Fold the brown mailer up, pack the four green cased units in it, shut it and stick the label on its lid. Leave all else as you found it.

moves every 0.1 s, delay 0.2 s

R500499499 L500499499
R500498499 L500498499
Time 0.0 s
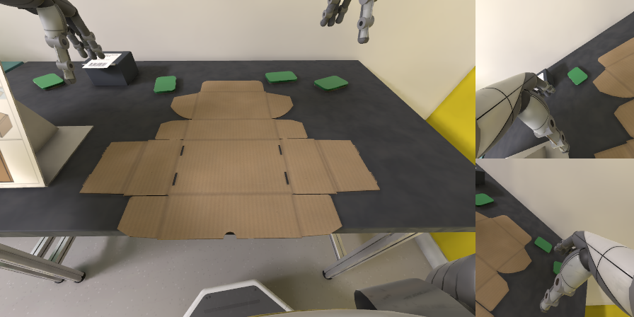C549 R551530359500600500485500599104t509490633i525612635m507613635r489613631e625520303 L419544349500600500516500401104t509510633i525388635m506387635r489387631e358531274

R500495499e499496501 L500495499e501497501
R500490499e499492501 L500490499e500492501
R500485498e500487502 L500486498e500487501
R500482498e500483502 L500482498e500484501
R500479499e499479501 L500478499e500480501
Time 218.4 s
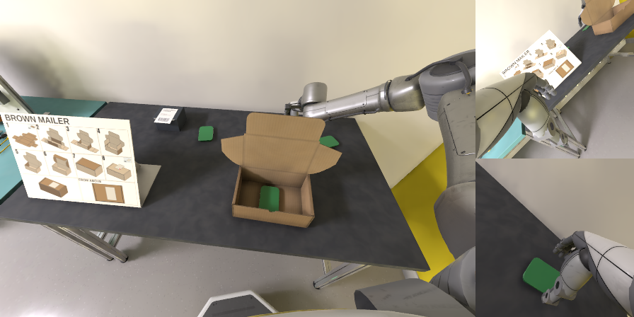C549 R559641421500600500494500600087t510500634i525603635m506603635r489604631e602547329 L338617260507598516464517408087t510500634i525397635m506397636r489396632e371597167

R501517499
R501516498e495512503
R501510499
R501504499
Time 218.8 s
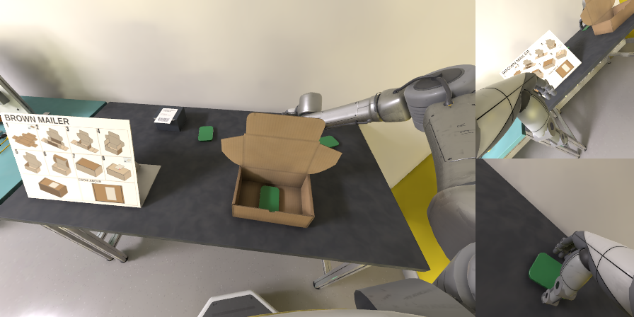C549 R558650422500600500495500600087t510500634i525603635m506603635r489604631e601554330 L338617260507598516464517408087t510500634i525397635m506397636r489396632e371597167

hold
hold
hold
Rm500500501
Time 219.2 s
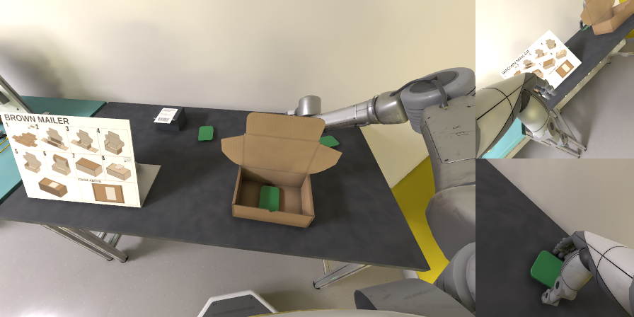C549 R558651422500600500495500600087t510500634i525603635m506603635r489604631e600555331 L338617260507598516464517408087t510500634i525397635m506397636r489396632e371597167

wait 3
Rt500502500i500496500m500498500r500497500
Rt501506500i500493500m500494500r500494500
Rt501509500i500490500m500491500r500491500
Rt502511500i500490500m500488500r500490500
Rt502511500i500489500m500488500r500489500
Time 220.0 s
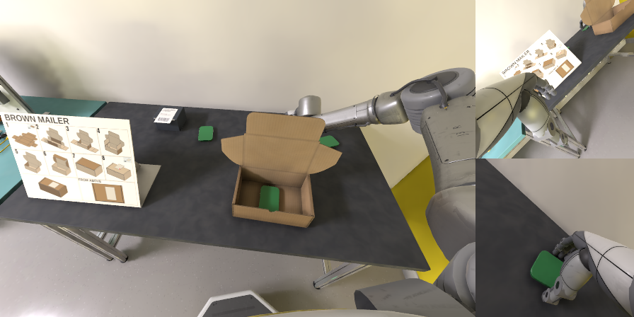C549 R559651422500600501495499600080t511503634i525598635m506600635r489599631e600556330 L338617260507598516464517408087t510500634i525397635m506397636r489396632e371597167

Rt500499500i500494500m500488500r500494500
Rt500502500i500498500m500501500r500499500
Rt501515499i500494500m500501500r500499500
Rt502528496i499489499m500500499r500497500
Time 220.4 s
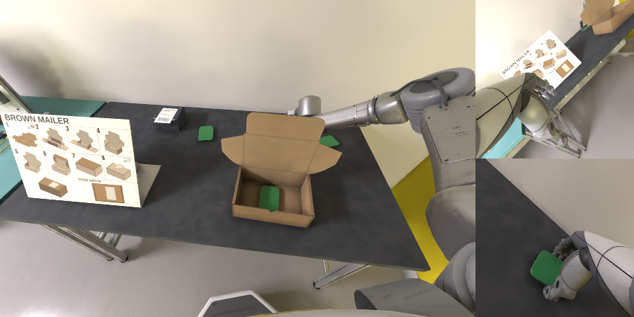C549 R559651422500600501495499600064t512508634i525588635m506588635r489589631e600556330 L338617260507598516464517408087t510500634i525397635m506397636r489396632e371597167

Rt502531495i499485498m500496499r500496500
Rt502528496m500494499r500495500
Rt502530495i499481498m500491499
Rt502530495
Rt502530495
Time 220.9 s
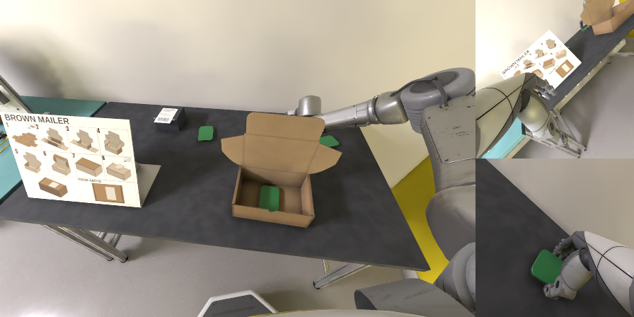C549 R559651422500600500495500600061t512512634i525589635m506590635r489590632e600556330 L338617260507598516464517408087t510500634i525397635m506397636r489396632e371597167

Rt502531495
Rt502531495
Rt502531495m500493499
Rt502531495r500495499
Rt502531495
Rt502531495
R501500499t502531494
R501497499t502531494
R501491499t502531494
R501481499t502531494
